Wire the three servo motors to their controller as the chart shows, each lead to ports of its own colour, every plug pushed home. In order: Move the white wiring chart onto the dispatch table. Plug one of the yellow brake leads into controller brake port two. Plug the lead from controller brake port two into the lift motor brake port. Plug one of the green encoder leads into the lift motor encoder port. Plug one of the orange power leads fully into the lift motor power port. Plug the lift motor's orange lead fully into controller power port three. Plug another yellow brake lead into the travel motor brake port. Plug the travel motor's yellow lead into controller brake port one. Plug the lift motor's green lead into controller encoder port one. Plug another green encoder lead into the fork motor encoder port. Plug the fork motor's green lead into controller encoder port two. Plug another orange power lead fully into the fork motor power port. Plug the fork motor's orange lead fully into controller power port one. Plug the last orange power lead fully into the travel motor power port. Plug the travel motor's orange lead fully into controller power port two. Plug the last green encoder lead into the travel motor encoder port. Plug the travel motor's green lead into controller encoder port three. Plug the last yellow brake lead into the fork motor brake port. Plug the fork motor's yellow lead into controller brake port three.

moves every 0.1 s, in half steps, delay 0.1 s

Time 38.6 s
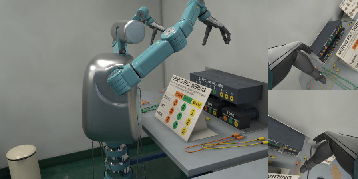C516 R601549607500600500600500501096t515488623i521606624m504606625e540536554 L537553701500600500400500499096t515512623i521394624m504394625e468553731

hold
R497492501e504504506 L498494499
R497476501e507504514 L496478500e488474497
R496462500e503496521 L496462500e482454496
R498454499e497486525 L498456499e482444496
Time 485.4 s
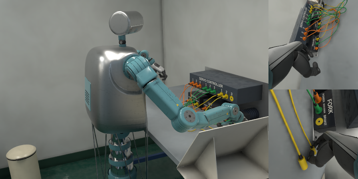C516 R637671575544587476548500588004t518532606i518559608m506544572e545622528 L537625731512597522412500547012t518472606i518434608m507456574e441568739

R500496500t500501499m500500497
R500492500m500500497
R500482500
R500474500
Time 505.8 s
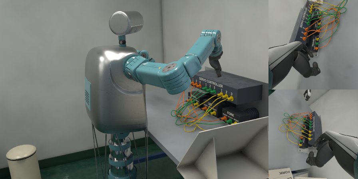C516 R590581553531595495522498598012t517528606i517566608m507543574e529563483 L537625731512597522412500547012t518472606i518434608m507456574e441568739

hold
R501502497500502500500
hold
hold
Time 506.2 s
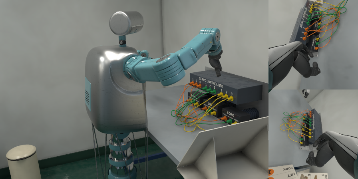C516 R589581551529595493526500597012t517528606i517566608m507543574e524555482 L537625731512597522412500547012t518472606i518434608m507456574e441568740

E502500
E517500
E546500
E580500
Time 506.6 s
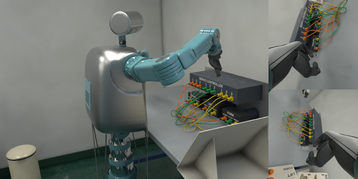C516 R589581551529595493526500597012t517528606i517566608m507543574e524554482 L537625731512597522412500547012t518472606i518434608m507456574e441568740

E609500
E624500
E624500
E608500
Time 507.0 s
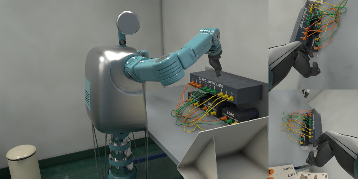C516 R589581551529595493526500597012t517528606i517566608m507543574e524554482 L537625731512597522412500547012t518472606i518434608m507456574e441568740

E578500
hold
hold
hold
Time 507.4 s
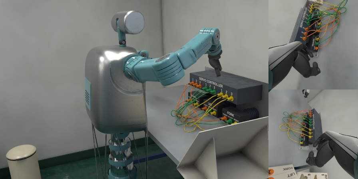C516 R589581551529595493526500597012t517528606i517566608m507543574e524554482 L537625731512597522412500547012t518472606i518434608m507456574e441568740

hold
hold
hold
hold
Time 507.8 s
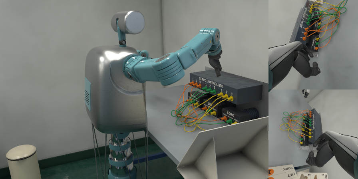C516 R589581551529595493526500597012t517528606i517566608m507543574e524554482 L537625731512597522412500547012t518472606i518434608m507456574e441568739

hold
hold
hold
hold
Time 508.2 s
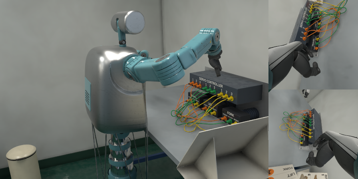C516 R589581551529595493526500597012t517528606i517566608m507543574e524554482 L537625731512597522412500547012t518472606i518434608m507456574e441568739

done
